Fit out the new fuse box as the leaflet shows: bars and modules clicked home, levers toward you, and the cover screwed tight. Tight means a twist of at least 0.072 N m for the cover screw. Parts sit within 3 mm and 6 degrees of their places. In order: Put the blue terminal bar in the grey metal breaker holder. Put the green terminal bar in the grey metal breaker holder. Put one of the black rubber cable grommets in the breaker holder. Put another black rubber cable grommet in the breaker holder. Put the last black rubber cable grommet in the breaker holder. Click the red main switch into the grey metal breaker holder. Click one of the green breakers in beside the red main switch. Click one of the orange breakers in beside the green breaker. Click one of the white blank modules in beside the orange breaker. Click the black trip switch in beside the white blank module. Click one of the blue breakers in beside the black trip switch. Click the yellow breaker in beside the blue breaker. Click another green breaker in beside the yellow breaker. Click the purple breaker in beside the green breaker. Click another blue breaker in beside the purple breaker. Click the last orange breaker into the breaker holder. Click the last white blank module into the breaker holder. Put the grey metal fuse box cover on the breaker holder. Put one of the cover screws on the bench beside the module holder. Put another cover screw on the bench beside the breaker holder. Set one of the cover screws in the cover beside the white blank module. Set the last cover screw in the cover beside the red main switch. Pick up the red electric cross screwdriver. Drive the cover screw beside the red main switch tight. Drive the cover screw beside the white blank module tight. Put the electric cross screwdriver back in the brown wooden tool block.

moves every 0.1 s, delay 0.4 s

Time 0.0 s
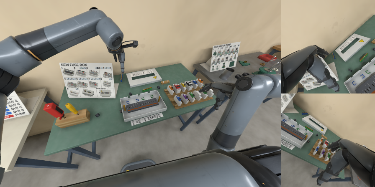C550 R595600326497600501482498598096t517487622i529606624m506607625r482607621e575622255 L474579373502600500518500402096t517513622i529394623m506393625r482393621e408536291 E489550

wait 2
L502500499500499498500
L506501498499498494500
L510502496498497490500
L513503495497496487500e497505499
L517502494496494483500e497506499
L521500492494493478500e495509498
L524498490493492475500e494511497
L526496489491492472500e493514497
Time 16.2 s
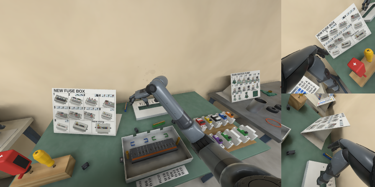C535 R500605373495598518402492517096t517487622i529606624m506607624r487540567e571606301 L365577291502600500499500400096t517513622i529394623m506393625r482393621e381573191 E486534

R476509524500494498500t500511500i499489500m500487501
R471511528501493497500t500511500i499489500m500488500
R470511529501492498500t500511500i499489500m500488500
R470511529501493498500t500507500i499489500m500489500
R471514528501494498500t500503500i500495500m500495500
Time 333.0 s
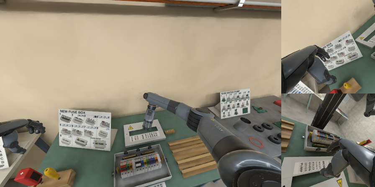C535 R520655368501600497454498411062t517507623i527586625m506586625r484587621e566582317 L395594303504600500509500400065t517494623i527413625m506413625r484413621e383587199 E486534

R504502503500510500500 L513509505e519543522
R504502503500509500500 L513509506500499500500e540570537
R506503504500512500500 L520512508500498500500e549567540
R508504506500516500500 L527516510500498499500e536540528
R509504507500518501500 L530517511500498500500e517516514
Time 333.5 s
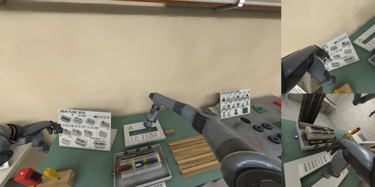C534 R524657371501600497432498426064t517506623i527586625m506587625r484587621e572583316 L405602308505600501514500401065t517494623i527413625m506413625r484413621e385595205 E486534

R508503505500518501500 L529517510500497500500
R507502504501518500500 L527518509500497499500
R506503505501517500500 L526519510500497499500
R507503506500518500500 L527518511500497499500e510508510
R508504506500518500500 L528518512500498499500e515510512
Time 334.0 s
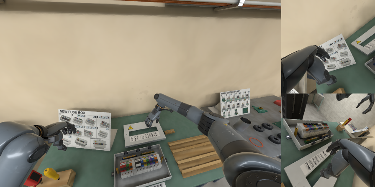C535 R527659374499600497414498449064t517506623i527586625m506587625r484587621e578584312 L419610313506600501518500402065t517494623i527413625m506413625r484413621e400615218 E486534

R509504507500518500500 L528518512500498499500
R509504506500518501500 L528517511500497499500
R507503505500518501500 L528518510500497499500
R507503505501517500500 L527518510500497499500
R507504505500517500500 L528518511
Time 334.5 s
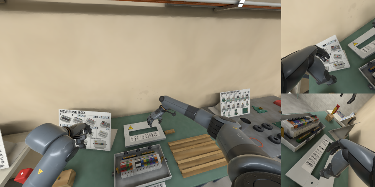C535 R532661377499600497402499480064t517506623i527586625m506587625r484587621e586585308 L433620319507600501523499403065t517494623i527413625m506413625r484413621e406619223 E486534

R508504506500517500500 L528518511501498500500
R508504506500518500500 L528518511501497499500
R508504506501518500500 L528518511500497499500
R508504506501518500500 L528517510500497499500
R508503506500518500500 L527517510500497499500
